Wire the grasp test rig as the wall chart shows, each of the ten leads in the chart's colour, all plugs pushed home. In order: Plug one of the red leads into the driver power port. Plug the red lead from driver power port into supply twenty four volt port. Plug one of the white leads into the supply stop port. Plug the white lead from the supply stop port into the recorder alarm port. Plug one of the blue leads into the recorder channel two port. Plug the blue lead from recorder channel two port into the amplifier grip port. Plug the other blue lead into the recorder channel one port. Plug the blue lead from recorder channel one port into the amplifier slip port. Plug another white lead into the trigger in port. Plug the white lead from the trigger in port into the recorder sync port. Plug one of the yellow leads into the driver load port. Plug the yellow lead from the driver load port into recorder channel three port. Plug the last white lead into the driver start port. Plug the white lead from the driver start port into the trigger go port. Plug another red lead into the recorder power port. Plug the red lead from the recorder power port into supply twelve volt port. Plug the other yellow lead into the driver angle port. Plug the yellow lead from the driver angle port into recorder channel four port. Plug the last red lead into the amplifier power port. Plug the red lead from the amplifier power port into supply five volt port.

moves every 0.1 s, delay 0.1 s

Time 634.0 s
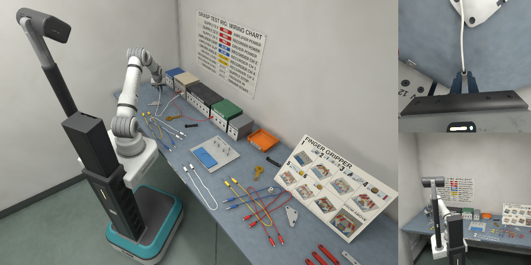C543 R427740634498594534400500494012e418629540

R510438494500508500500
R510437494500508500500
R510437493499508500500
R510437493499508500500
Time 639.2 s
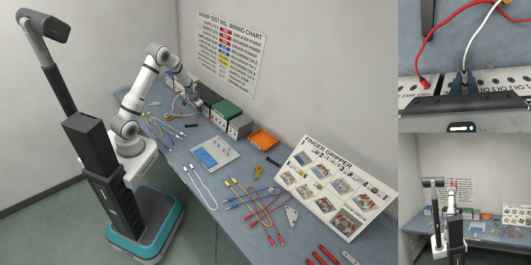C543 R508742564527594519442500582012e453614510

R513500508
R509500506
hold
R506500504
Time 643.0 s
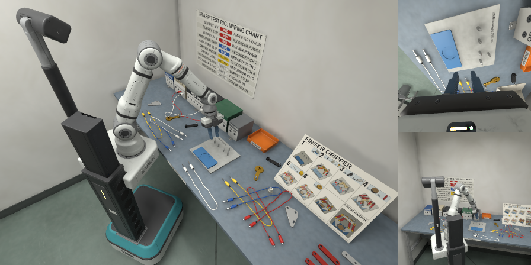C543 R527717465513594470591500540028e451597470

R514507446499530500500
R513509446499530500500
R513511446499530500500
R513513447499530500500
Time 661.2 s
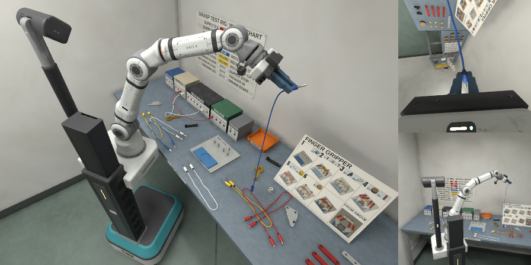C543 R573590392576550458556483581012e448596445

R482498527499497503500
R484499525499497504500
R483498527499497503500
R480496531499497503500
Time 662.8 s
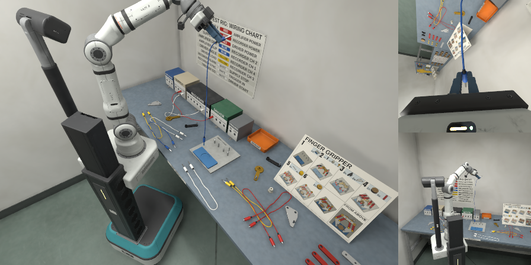C543 R523581469571566474530505595012e405587458

R465501556498493505500
R465502556499493505500
R465504555500493506500
R465508555499493506500
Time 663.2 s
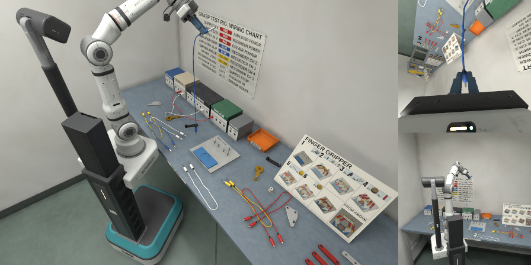C543 R508581493568570479520509598012e404587456

R466512556499492506500
R466515556499492506500
R465516555500493506500
R465513555500493506500
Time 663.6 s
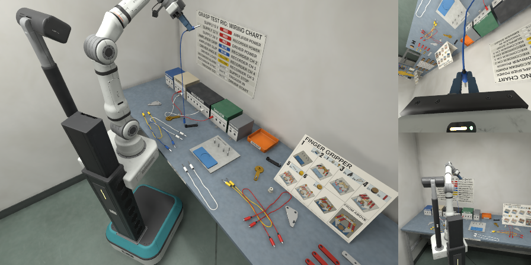C543 R494586514565575484510512599012e407587458

R465509556500492505500
R465506557500492505500
R464503557500492505500
R464501557502492504500
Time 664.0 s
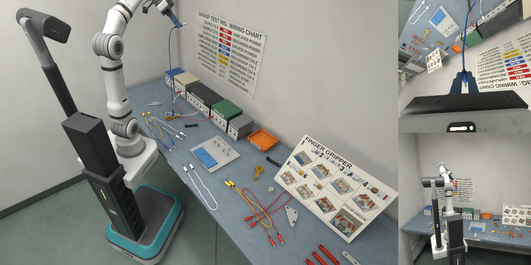C543 R479590538560579491498513599012e412587468

R463501557504492503500
R463501557508491502500
R463501558511490500500
R462500559515490500500
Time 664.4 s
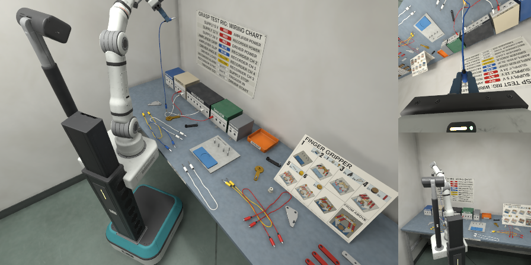C543 R461590566558582506484505599012e413589482

R461500559517489500500
R461500559519489500500
R461500559520489501500
R461500560520488502500
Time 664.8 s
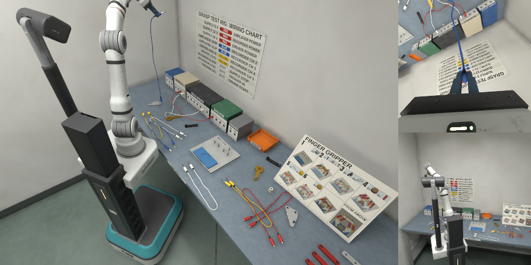C543 R444590591555576534469481593012e409591489

R462500558519489502500
R469501548515491502500
R476502536511493501500
R482505530508494501500
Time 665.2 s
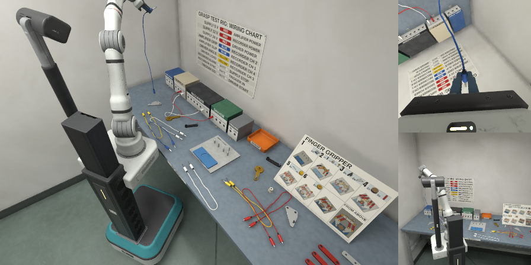C543 R430590613547566558457459581012e406593495

R483508528506495502500
R483515528503495502500
R483522526501494501500
R484535524497494501500
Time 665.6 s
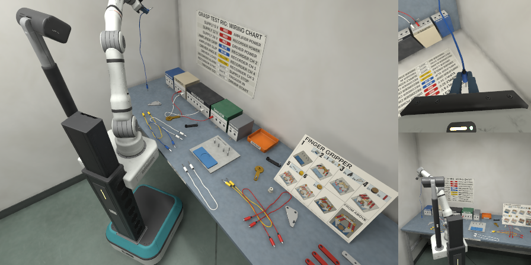C543 R422595625541563566452453574012e405596500

R487548520492493502500
R496556512488493501500
R504556500487494501500
R508546492488495501500
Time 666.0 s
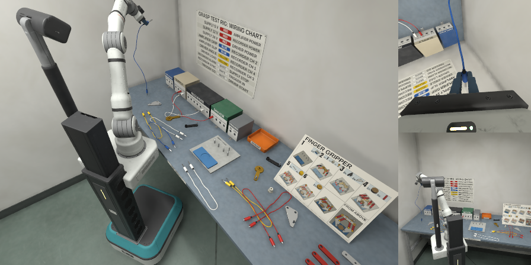C543 R419617632534572561445462575012e404598506

R509532490491496500500
R506517494494498500500
R502505497
hold
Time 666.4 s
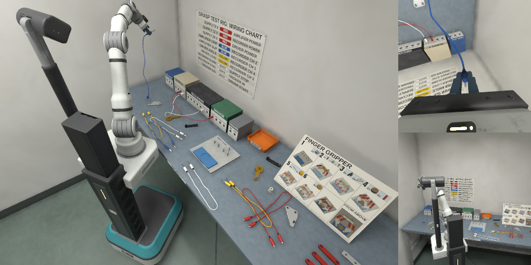C543 R422629629531578554442471576012e406598506

hold
hold
hold
hold
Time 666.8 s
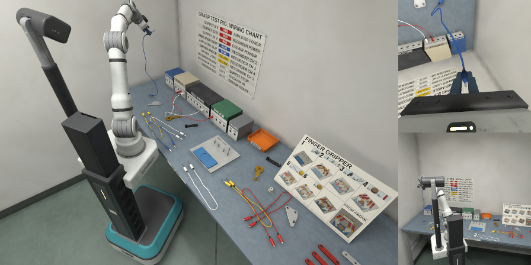C543 R422629629531579554442471576012e406598506

R500500500
hold
R502503498499500500500
R507516492495499500500
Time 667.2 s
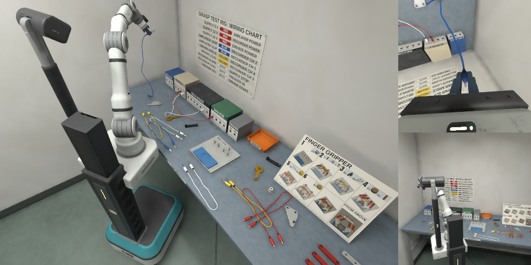C543 R422629629531579554442471576012e406598506

R514530485490499500500
R522542477486500500500
R526548472484500501500
R528550470483500501500
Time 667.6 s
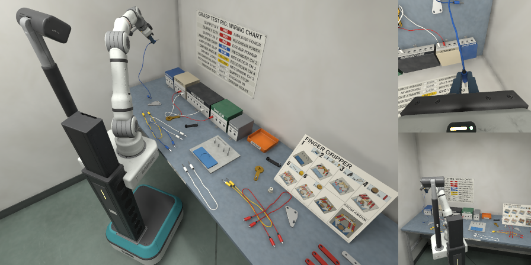C543 R429644622530586541441483579012e408598505

R528550469484500501500
R527550470488500501500
R527549469493500501500
R527548469496500501500
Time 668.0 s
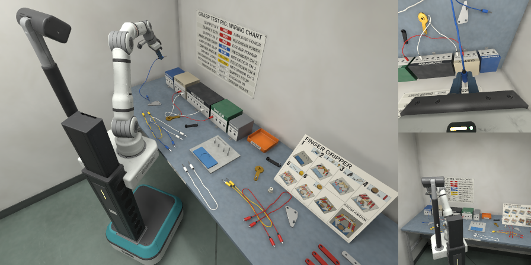C543 R441666608528593522441498581012e412597504

R526548470
R526549470
R526548470
R526548470
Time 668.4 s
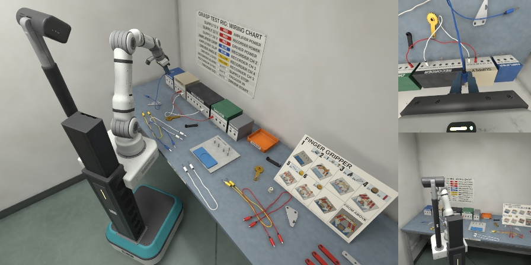C543 R453688595528594520441500581012e416596500

R527548470
R528549472
R528550477
R529552484
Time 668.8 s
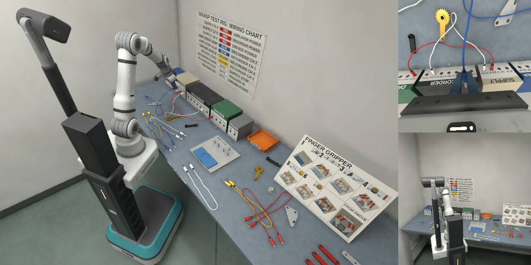C543 R465709583528594520441500581012e422597501

R529552491
R529550499
R527545506
R522536510
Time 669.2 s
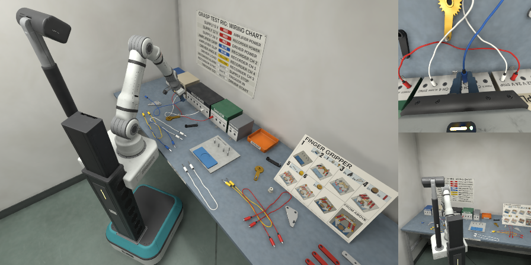C543 R478732580528594520441500581012e432605512

R515525510
R508512506
hold
hold
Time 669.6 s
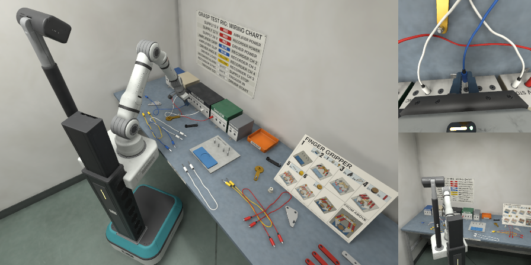C543 R483742583528594520442500581012e439613520

hold
hold
R504501503501500499500
R508502506502500498500
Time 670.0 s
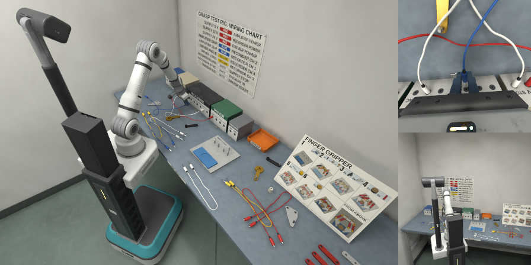C543 R483741583528594520441500581012e439613520

R508501506
R506500505
R505499504
R506500504
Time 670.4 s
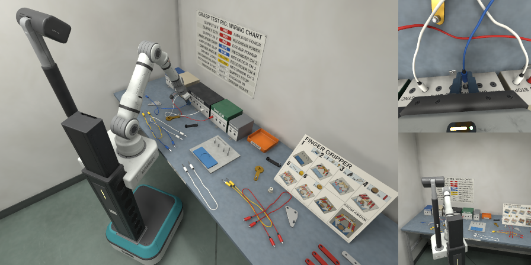C543 R486742585530593522442500581012e441615521

R509500506
R513499509
R515498511
R514498510
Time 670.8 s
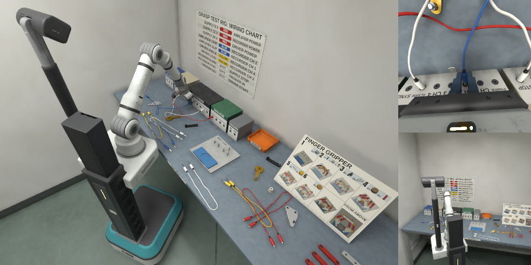C543 R490742588529593521442500581012e442617522

R513498509
R513498510
hold
hold
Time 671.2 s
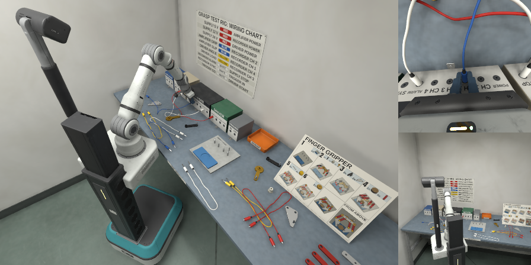C543 R493742590528594521441500581012e444619523

hold
R505498504
R502498502
R499498500
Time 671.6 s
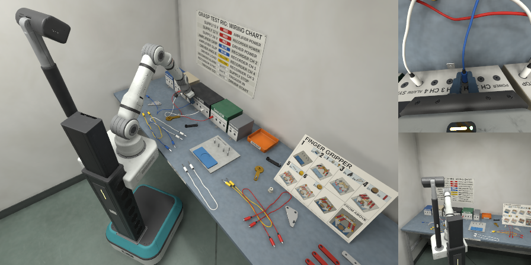C543 R493742590529594521442500581012e444619523

R499498499
hold
hold
R499498499500500500515
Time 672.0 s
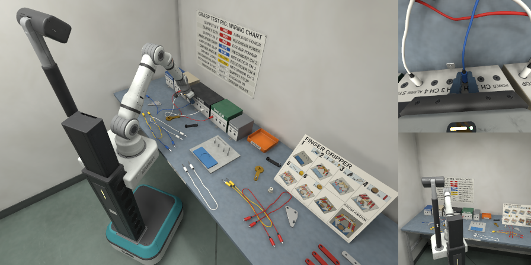C543 R493742590529593522442500581012e444619523

hold
hold
hold
hold
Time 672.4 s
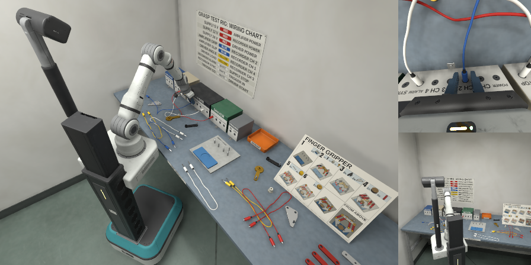C543 R493742590529593522442500581027e444618523

hold
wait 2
R494486494
R490471486500499500500
R494463472500496500500
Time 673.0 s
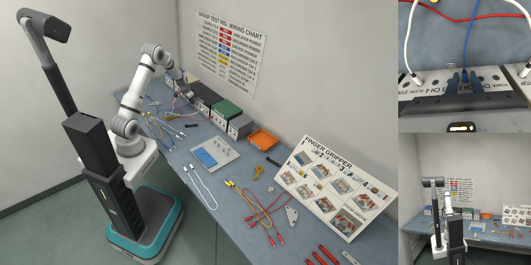C543 R492740589529593521442500581027e443616521

R503465461500493500500
R514473453499490500500
R521481448499489500500
R526487447499488500500
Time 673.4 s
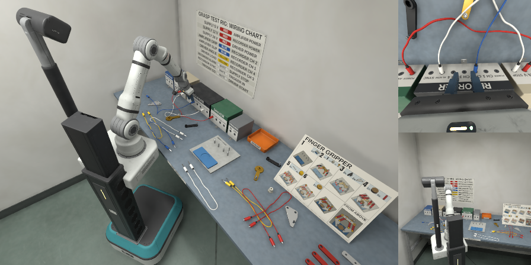C543 R493725574527593525433500575027e440604506

R528490447499487500500
R529492447498487500500
R529493447498487500500
R529493447499486500500
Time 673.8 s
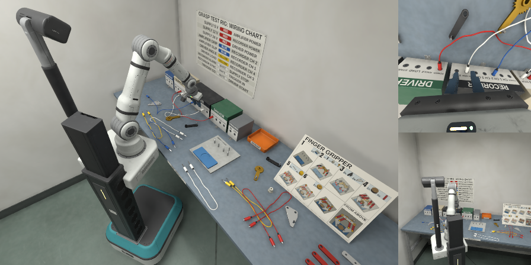C543 R503721553523593528422500563027e443598491

R529493448499487500500
R527493451499488500500
R525494455499489500500
R520495463499492500500
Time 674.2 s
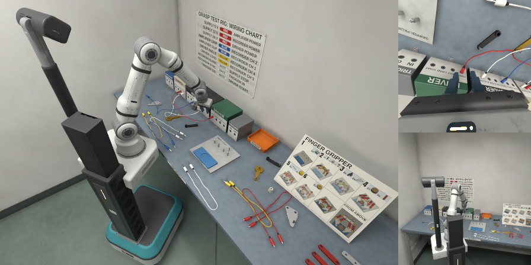C543 R515718530516594531412500547027e448597479

R515497472499495500500
R508498486
R502499496499499500500
hold
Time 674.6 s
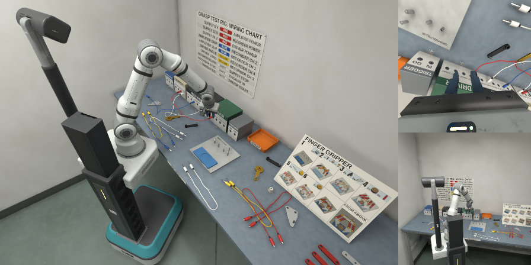C543 R523716515513594533407500537027e451597474

R500500500
B500500501
B497500508
B492500521
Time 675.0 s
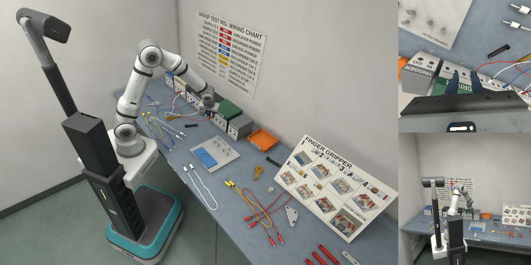C543 R523716515513594532407500536027e451597474

R499499500 B486500538
B481500555
R499500501 B477500571
B474499586
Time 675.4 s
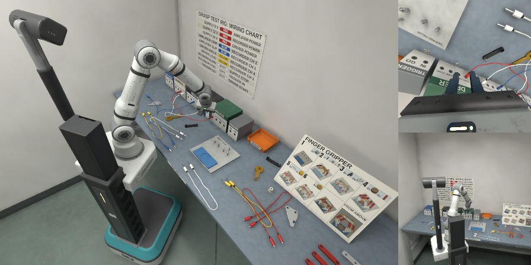C543 R519715517511594532405500532027e447597472

R499500500 B471499599
B471500607
B472500611
B474499613
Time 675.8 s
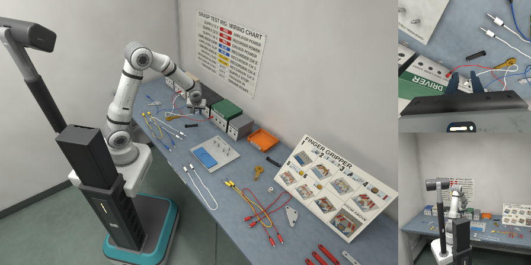C543 R502716523506594534401500516027e439597467

B477499607
B480498595
B484498578
R502500499 B491499558
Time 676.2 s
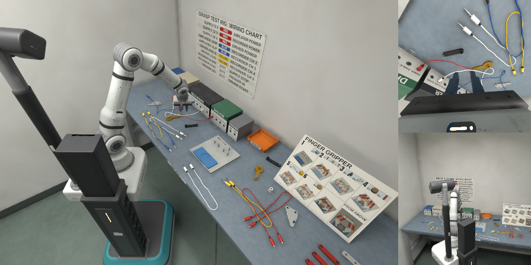C543 R478716532498594534400500494027e429597464

B497499539
R501500500 B504498528
B512498527
B520499534
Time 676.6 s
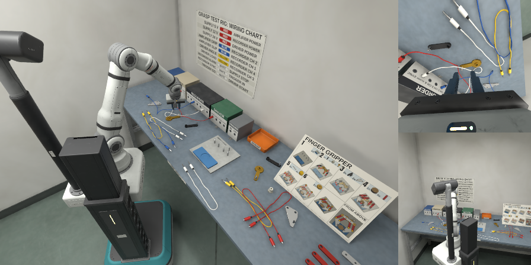C543 R467715537495594534401500485027e425597466

B528499544
B535499553
B541500565
B545501576
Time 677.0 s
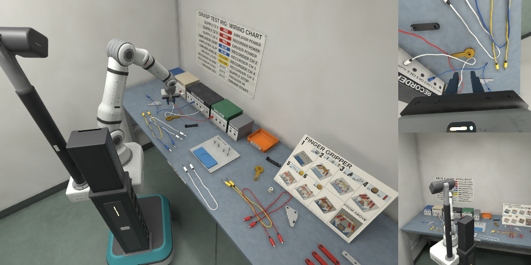C543 R456715554492594534403500478027e419597479

R499500501 B547503583
B548504585
B548506585
B545507582
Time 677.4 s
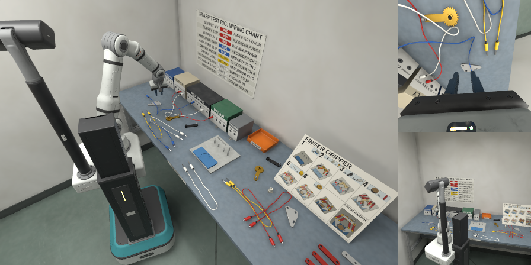C543 R430715582487594532407500462027e405597502

B541509573
B536511558
B529512539
R501500499 B520513523
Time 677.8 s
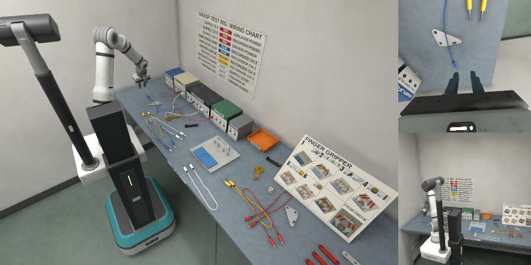C543 R399715603482594529416500446027e388597522

B511515505
R503499499
hold
hold
